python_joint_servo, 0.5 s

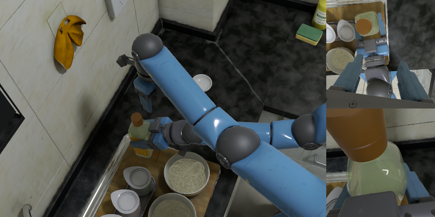R joints -18 21 68 -19 -31 22, 731 -50 185, 86 9 -51, 10 -99 0, 66. L joints -27 66 41 0 -107 -168, 669 -85 385, 0 0 -100, -26 -97 0, 59. Torso joints 805. Camera 332 459 1358, 26 -46 -85, -91 -40 -7
right.servo_j([-0.306, 0.368, 1.182, -0.338, -0.549, 0.393])
right.gripper.move(0.066)
left.servo_j([-0.473, 1.144, 0.723, -0.001, -1.868, -2.932])
left.gripper.move(0.059)
torso.move(0.805)

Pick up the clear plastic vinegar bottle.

right.servo_j([-0.227, 0.244, 1.518, 0.159, -0.726, -0.188])
right.gripper.move(0.056)
left.servo_j([-0.423, 1.138, 0.721, 0.001, -1.861, -2.930])
